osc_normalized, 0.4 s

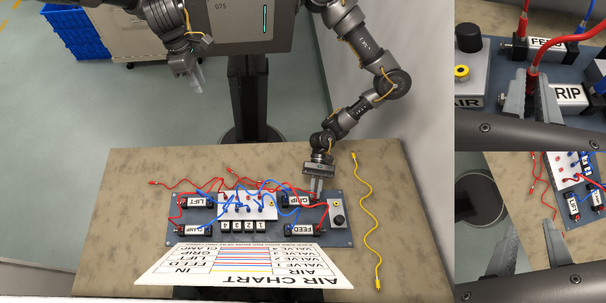R 416 -114 494, 12 21 -97, 99 -11 9, 30. L 593 256 76, 91 -17 -38, -18 -98 0, 12. Base. Camera 948 51 1048, -49 -12 -87, -5 99 -11

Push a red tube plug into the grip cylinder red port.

[0.000, 0.000, 0.000, 0.000, 0.000, 0.000, 0.45, 0.003, 0.001, 0.061, 0.000, 0.000, 0.000, 1.00, 0.000, 0.000, 0.000]
